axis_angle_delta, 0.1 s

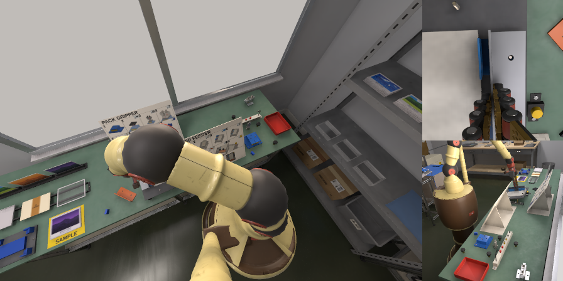R 333 534 114, 20 6 -98, -28 96 0, 2. Base. Camera 39 190 955, 47 -7 -88, -13 -99 1

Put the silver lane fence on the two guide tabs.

position: 0.1 0.0 -0.6; rotation: 0.99 0.09 0.06 0.1; gripper: 0.0
base: 0.0 0.0 0.0
